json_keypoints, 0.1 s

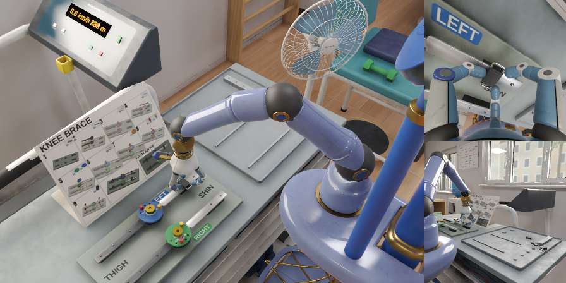R 485 268 44, 0 0 -100, -1 -100 0, 37, tips 0 -26 133, 23 13 132, -23 13 132. Base. Camera -133 875 1138, 44 -53 -72, -76 -65 1
{"arm": {"points": [485.0, 268.4, 164.0, 485.6, 296.8, 44.0, 485.0, 240.1, 43.9], "thumb": [0.0, -26.3, 132.6], "index": [23.1, 13.2, 132.1], "middle": [-22.8, 13.2, 132.4]}, "base": [0.0, 0.0, 0.000]}

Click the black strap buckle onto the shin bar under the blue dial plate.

{"arm": {"points": [485.0, 268.4, 164.0, 485.6, 292.6, 44.0, 485.1, 244.2, 44.0], "thumb": [0.0, -22.7, 130.2], "index": [17.5, 10.2, 129.1], "middle": [-17.2, 10.2, 129.4]}}
